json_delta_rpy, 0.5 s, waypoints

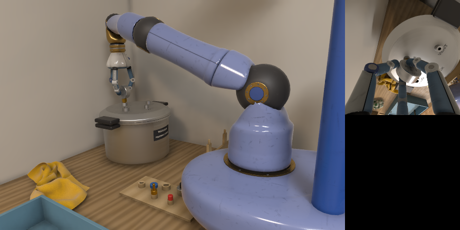R 596 -304 247, -1 0 -100, -93 36 1, 21, tips 0 -18 146, 17 8 146, -17 10 146. Base. Camera 45 616 413, 33 -91 -25, -94 -34 -3

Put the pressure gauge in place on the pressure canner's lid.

{"arm": {"position": {"x": -2.7, "y": -0.5, "z": -1.4}, "rotation": {"roll": 0.0, "pitch": 0.0, "yaw": 2.0}, "grip": 0.31, "thumb": {"thumb_x": 0.0, "thumb_y": -13.8, "thumb_z": 0.1}, "index": {"index_x": 12.3, "index_y": 9.9, "index_z": 0.1}, "middle": {"middle_x": -11.9, "middle_y": 6.6, "middle_z": 0.1}}, "base": {"forward": 0.0, "left": -0.1, "turn_left": 0.0}}
